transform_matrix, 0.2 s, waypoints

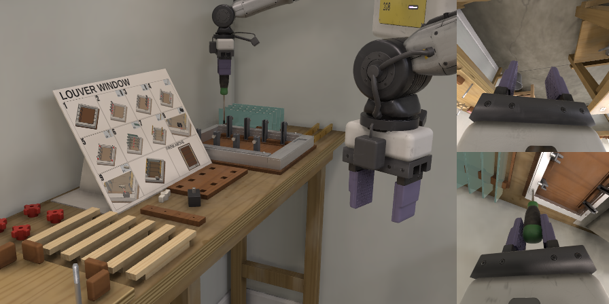R 366 -698 230, 1 0 -100, -1 100 0, 29. L 266 400 200, 0 1 -100, -57 82 0, 52. Base. Camera 527 1003 453, -10 -95 -28, -99 10 0
right matrix: -1.000 -0.008 0.006 0.366 -0.008 1.000 0.001 -0.698 -0.006 0.001 -1.000 0.230; gripper: 0.029
left matrix: -0.818 -0.575 0.003 0.266 -0.575 0.818 0.006 0.400 -0.006 0.003 -1.000 0.200; gripper: 0.052
base: 0.000 0.000 0.000

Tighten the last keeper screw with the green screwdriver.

right matrix: -0.998 0.062 0.005 0.365 0.062 0.998 -0.008 -0.697 -0.005 -0.008 -1.000 0.226; gripper: 0.019
left matrix: -0.818 -0.575 0.003 0.266 -0.575 0.818 0.007 0.401 -0.006 0.004 -1.000 0.200
